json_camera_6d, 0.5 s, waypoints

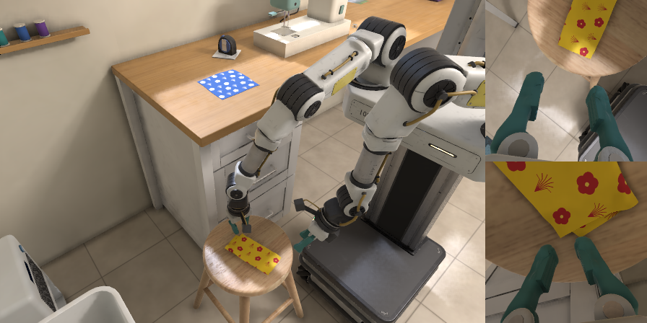R -8 217 1034, 4 76 65, -85 37 -38, 18. L 164 216 857, -51 65 57, 43 -38 82, 43. Camera 1332, -1 -75 -66
{"right": {"position": [-0.008, 0.217, 1.034], "rotation": [0.524, 0.538, -0.660, -0.851, 0.367, -0.376], "gripper": 0.018}, "left": {"position": [0.164, 0.216, 0.857], "rotation": [-0.746, -0.660, 0.088, 0.434, -0.381, 0.816], "gripper": 0.043}}

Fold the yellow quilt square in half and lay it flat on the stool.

{"right": {"position": [-0.013, 0.215, 1.032], "rotation": [0.470, 0.575, -0.669, -0.882, 0.317, -0.348], "gripper": 0.018}, "left": {"position": [0.164, 0.216, 0.857], "rotation": [-0.746, -0.660, 0.089, 0.435, -0.382, 0.815], "gripper": 0.043}}
